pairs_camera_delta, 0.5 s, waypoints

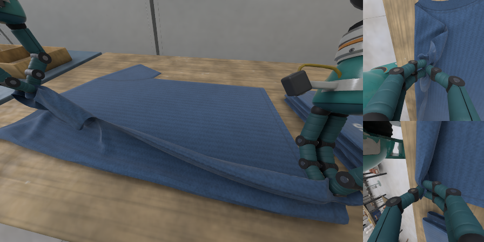R 197 77 157, -9 98 18, 13 -17 98, 0, tips 0 -7 145, 12 6 146, -12 7 146. L -280 -67 213, -4 87 49, 25 -47 85, 0, tips 0 11 145, 12 -2 146, -12 -2 147. Base. Head 22 45. Camera 226, 0 -71 -71

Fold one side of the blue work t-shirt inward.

R: position x=-1 y=+2 z=-10 rotation rx=-0.5 ry=+0.1 rz=+0.0 thumb thumb_x=+0 thumb_y=+21 thumb_z=-12 index index_x=+0 index_y=-16 index_z=-8 middle middle_x=+0 middle_y=-17 middle_z=-8 | L: position x=-4 y=-7 z=-50 rotation rx=-3.2 ry=-3.7 rz=-1.3 grip=+1 thumb thumb_x=+0 thumb_y=-22 thumb_z=-12 index index_x=+0 index_y=+15 index_z=-8 middle middle_x=+0 middle_y=+17 middle_z=-9 | base forward=+0 left=+0 turn_left=+0.0
